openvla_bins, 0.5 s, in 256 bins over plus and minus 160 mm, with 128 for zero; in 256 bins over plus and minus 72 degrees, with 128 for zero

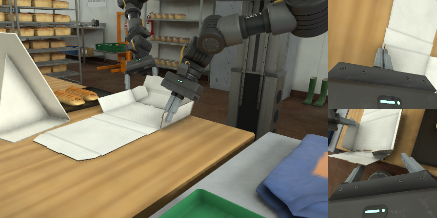R -88 -94 1106, 5 85 -53, -95 21 25, 103. L 10 21 832, -44 90 1, -79 -40 47, 2. Base. Camera 305, 3 -95 -30

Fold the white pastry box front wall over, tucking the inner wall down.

117 130 105 126 129 119 238 128 128 128 128 128 128 0 128 128 128
